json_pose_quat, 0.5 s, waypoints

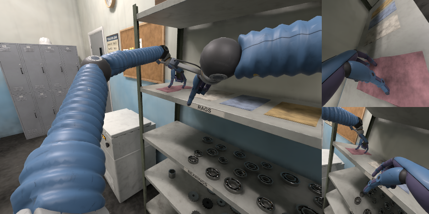R 474 398 1412, 17 51 -85, 86 34 37, 25, tips 16 13 144, 15 69 142, 6 35 80, -9 32 70. L 725 728 1376, 1 0 -100, -55 83 0, 50, tips 14 6 142, 15 -85 142, 7 -34 76, -9 -32 68. Camera 57 78 1552, 60 73 -33, 77 -64 0
{"right": {"position": [0.474, 0.398, 1.412], "rotation": [0.066, -0.506, -0.817, -0.269], "gripper": 0.025, "thumb": [0.016, 0.013, 0.144], "index": [0.015, 0.069, 0.142], "middle": [0.006, 0.035, 0.080], "ring": [-0.009, 0.032, 0.070]}, "left": {"position": [0.725, 0.728, 1.376], "rotation": [0.004, -0.288, 0.958, 0.000], "gripper": 0.050, "thumb": [0.014, 0.006, 0.142], "index": [0.015, -0.085, 0.142], "middle": [0.007, -0.034, 0.076], "ring": [-0.009, -0.032, 0.068]}}

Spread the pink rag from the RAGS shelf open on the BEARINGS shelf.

{"right": {"position": [0.474, 0.399, 1.413], "rotation": [0.065, -0.506, -0.817, -0.269], "gripper": 0.023, "thumb": [0.015, 0.015, 0.145], "index": [0.015, 0.069, 0.143]}, "left": {"position": [0.697, 0.720, 1.372], "rotation": [0.002, -0.425, 0.905, -0.002], "gripper": 0.058, "thumb": [0.016, 0.009, 0.141], "index": [0.015, -0.093, 0.142], "middle": [0.006, -0.034, 0.080], "ring": [-0.009, -0.031, 0.071]}}
